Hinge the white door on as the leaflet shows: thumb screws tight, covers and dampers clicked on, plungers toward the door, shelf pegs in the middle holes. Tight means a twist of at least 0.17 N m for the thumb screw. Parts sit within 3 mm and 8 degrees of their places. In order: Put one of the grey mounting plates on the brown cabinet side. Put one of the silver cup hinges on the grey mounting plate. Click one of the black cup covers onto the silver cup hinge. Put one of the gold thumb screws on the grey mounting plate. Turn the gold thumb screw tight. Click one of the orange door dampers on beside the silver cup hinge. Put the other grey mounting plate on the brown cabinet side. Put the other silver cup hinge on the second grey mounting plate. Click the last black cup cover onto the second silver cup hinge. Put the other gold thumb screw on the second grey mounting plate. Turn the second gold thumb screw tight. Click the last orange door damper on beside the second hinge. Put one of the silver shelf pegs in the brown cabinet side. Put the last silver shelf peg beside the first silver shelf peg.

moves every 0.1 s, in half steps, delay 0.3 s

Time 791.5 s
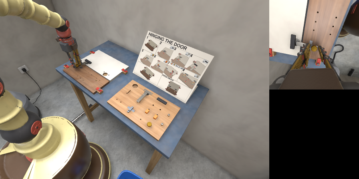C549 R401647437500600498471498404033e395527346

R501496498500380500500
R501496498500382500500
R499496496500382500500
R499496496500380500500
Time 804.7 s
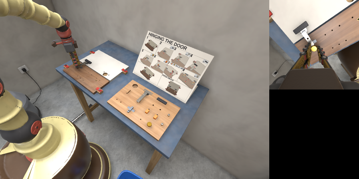C549 R401647436501600499525499403022e395527346

R501496498500620500500
R501496496500618500500
R501496496500618500500
R501496496500612500515
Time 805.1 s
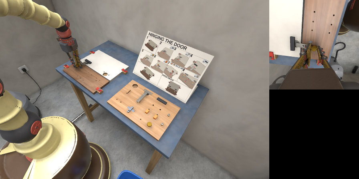C549 R401647437499600499445498417022e396527346

R503496497500574500511
hold
hold
R501496496500500500500
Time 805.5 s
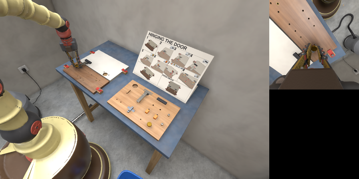C549 R401647438498600500402498481022e395527346

hold
R498498499500492500500
R499498497500452500500
R501496498500410500500
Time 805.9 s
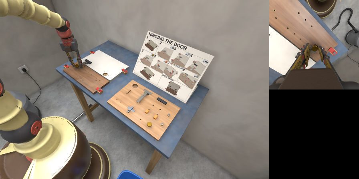C549 R402647438498600500401498487033e396527346

R501496496500386500500
R501496498500382500500
R499496497500380500500
R499496497500380500500
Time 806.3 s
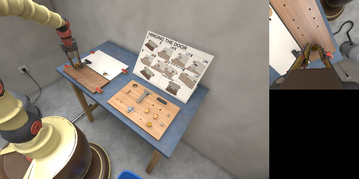C549 R401647438499600499415498448033e395527346

R501496498500380500500
R501498498500382500500
R501498498502382501500
R501496496502380501500
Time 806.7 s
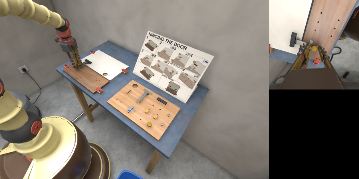C549 R401647437500600498481498402033e395527346

R501496496500380500500
R501496496500380500500
R499498497500382500500
R501496498500382500500
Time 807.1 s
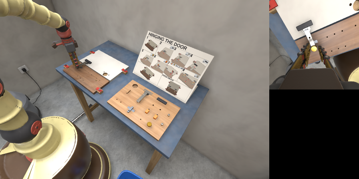C549 R402647436501600499560499420033e396527346

R499496497501380498500
R501496498503380499500
R499496497500380500500
R501496496500382500500
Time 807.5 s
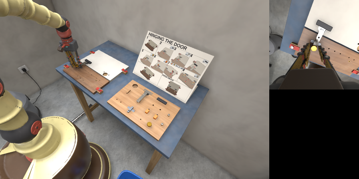C549 R403647436501600500600499491033e396527346

R501496498500382500500
R501498496500382500500
R501496498500380500500
R501498498500380500500
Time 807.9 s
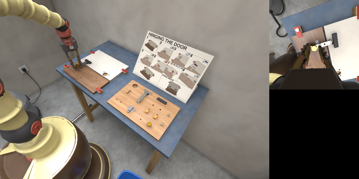C549 R404647437501600501573499568033e395527346

R501496498502380501500
R499496496502380501500
R499496496500380500500
R499498496500382500500
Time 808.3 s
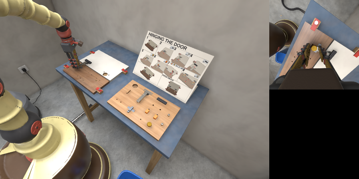C549 R404647438500600501499499600033e395527346

R501498498500382500500
R501496498502388501500
R501496498502426501500
R501496498500470500500
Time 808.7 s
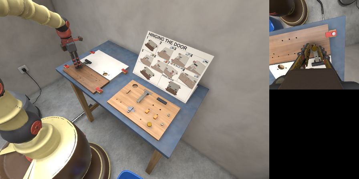C549 R403647438498600500425498566033e395527346

hold
R501496498500500500467
hold
hold
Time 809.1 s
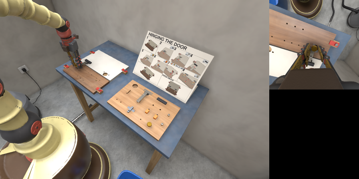C549 R402647439498600500404498528033e396527346

hold
hold
R501496496
hold
